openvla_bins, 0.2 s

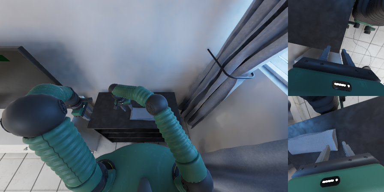R -131 108 803, 20 57 80, -98 13 15, 48. L -392 139 689, 0 58 81, 2 81 -58, 44. Base. Head 0 54. Camera 1585, 0 -58 -81

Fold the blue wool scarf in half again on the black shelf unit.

130 130 129 128 128 128 112 128 128 128 128 128 128 103 128 128 128 128 128
